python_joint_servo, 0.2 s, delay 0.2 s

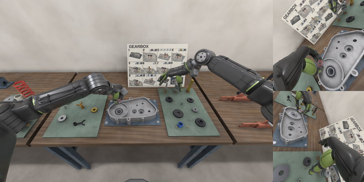R joints 83 43 -77 75 102 -64 -34, 585 -196 123, 0 0 -100, 49 87 0, 96, tips 15 -12 123, 21 106 124, 4 106 125, -13 107 122, -28 104 102. L joints 71 39 -74 109 50 -74 49, 513 97 83, 0 0 -100, -94 33 0, 20, tips 16 -28 124, 24 -63 126, 6 -64 125, -10 -43 56, -22 -42 51. Torso joints 329. Base. Head 0 43. Camera 106 -1 535, 73 0 -68, 0 -100 0
right.servo_j([1.440, 0.759, -1.345, 1.305, 1.782, -1.122, -0.586])
right.gripper.move(0.096)
right.move_thumb(0.015, -0.012, 0.123)
right.move_index(0.021, 0.106, 0.124)
right.move_middle(0.004, 0.106, 0.125)
right.move_ring(-0.013, 0.107, 0.122)
right.move_little(-0.028, 0.104, 0.102)
left.servo_j([1.239, 0.687, -1.284, 1.910, 0.865, -1.283, 0.863])
left.gripper.move(0.020)
left.move_thumb(0.016, -0.028, 0.124)
left.move_index(0.024, -0.063, 0.126)
left.move_middle(0.006, -0.064, 0.125)
left.move_ring(-0.010, -0.043, 0.056)
left.move_little(-0.022, -0.042, 0.051)
torso.move(0.329)
base.move(0.000, 0.000, 0.000)
head.move(-0.001, 0.751)

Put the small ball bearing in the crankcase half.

left.servo_j([1.226, 0.538, -1.312, 1.928, 0.777, -1.380, 0.992])
left.gripper.move(0.006)
left.move_thumb(0.018, -0.043, 0.120)
left.move_index(0.022, -0.054, 0.124)
left.move_middle(0.006, -0.059, 0.123)
left.move_ring(-0.010, -0.043, 0.055)
left.move_little(-0.021, -0.042, 0.051)
head.move(0.001, 0.751)
